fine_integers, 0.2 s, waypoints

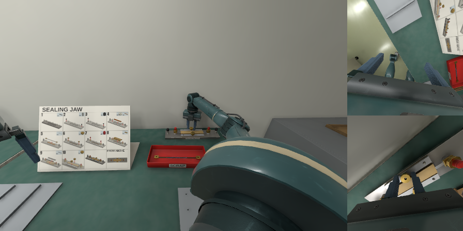R 401 -654 874, -1 0 -100, -96 -28 1, 32. L 479 44 1088, 0 0 -100, 0 -100 0, 110. Base. Head -51 28. Camera 86 -71 1310, 55 -69 -47, -78 -63 0
40109,-65401,87376,25113,-18752,-76,3242,47866,4352,108756,31413,5,-5,11000,0,0,0,-8952,4844

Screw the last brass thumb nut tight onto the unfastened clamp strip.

40114,-65403,87376,28967,-11997,-176,3242,47866,4342,108760,31414,4,-1,11000,-5,-3,-2,-8944,4841
